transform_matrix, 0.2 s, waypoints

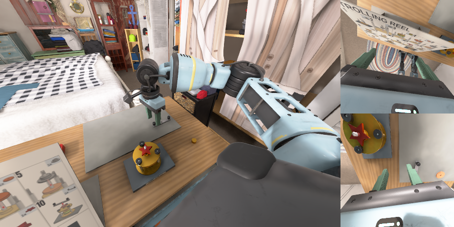R 524 -227 162, 1 0 -100, 99 10 1, 50. L 436 283 338, 0 0 -100, 0 -100 0, 110. Base. Head -38 39. Camera 183 -53 498, 61 -48 -63, -62 -79 0
right matrix: -0.104 0.995 0.012 0.524 0.995 0.104 0.000 -0.227 -0.001 0.012 -1.000 0.162; gripper: 0.050
left matrix: 1.000 0.002 0.001 0.436 0.002 -1.000 -0.002 0.283 0.001 0.002 -1.000 0.338; gripper: 0.110
base: 0.000 0.000 0.000
head: -0.663 0.681

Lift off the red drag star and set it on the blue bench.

right matrix: -0.147 0.989 0.012 0.489 0.989 0.147 0.001 -0.187 -0.001 0.012 -1.000 0.161; gripper: 0.055
